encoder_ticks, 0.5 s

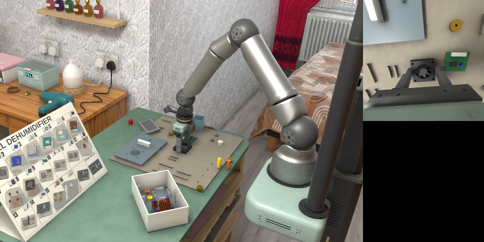R joints 24 42 13 110 -18 29 2, 511 -108 27, 0 0 -100, 1 -100 0, 59. Torso joints 479. Base. Camera -121 1188 921, 39 -79 -47, -88 -47 5
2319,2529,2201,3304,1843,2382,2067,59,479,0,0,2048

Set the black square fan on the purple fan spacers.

2313,2438,2218,3326,1882,2449,2092,50,479,0,0,2048
